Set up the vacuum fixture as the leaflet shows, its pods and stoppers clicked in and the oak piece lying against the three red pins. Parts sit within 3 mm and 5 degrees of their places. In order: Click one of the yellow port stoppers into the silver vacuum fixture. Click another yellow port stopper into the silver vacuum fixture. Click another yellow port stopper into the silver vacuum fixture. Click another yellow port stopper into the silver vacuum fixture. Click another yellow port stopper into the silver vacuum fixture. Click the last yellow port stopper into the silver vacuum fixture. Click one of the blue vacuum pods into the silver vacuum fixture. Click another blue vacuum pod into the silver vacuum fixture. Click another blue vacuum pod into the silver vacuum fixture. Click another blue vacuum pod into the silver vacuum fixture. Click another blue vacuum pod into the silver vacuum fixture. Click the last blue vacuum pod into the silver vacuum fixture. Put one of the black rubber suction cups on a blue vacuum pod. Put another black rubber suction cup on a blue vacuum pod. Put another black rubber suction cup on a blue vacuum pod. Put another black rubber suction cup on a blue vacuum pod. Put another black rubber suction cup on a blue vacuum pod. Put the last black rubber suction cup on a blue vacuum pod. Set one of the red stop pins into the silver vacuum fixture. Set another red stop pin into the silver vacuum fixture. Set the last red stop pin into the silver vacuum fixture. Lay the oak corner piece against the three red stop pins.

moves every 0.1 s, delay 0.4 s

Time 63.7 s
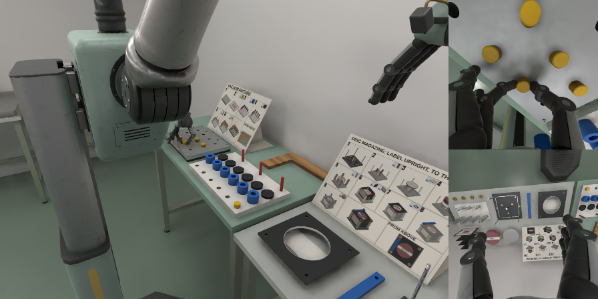C526 R578526355500600500450500587126t500425645i523574647m500574647r477574647e504458342 L450644576500600501597501474018t500519644i523422645m500483646r477421645e389531566

L498501499t500497499m500506498
Lt500501500m500500501
Lm500499500
Lt500501500
Lm500499500
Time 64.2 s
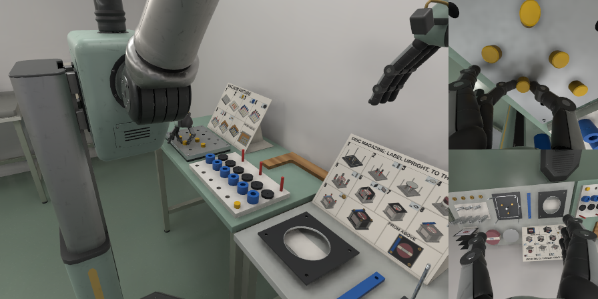C526 R578526355500600500450500587126t500425645i523574647m500574647r477574647e504458342 L450644576500600501597501474018t500519644i523422645m500483646r477421645e389532566

Lt500503500m500497500
L499499499t500507500i500492496m500493500r500492496
L499493499t500509501i500487493m500492500r500486492
L500486497t500508501i500486492r500486492
L505481488t500503501i500487492m500498501r500489492
L510481478i500490493r500491493
